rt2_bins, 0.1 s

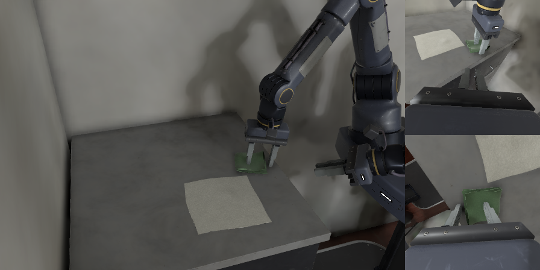R 462 -134 900, 9 -3 -100, 94 -33 9, 52. L 354 -6 941, 66 -58 -47, -66 -75 0, 13. Camera 855 583 1506, -25 -80 -55, -96 29 1

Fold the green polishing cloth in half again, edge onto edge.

0 129 128 128 128 126 128 153 128 128 128 128 128 128 226
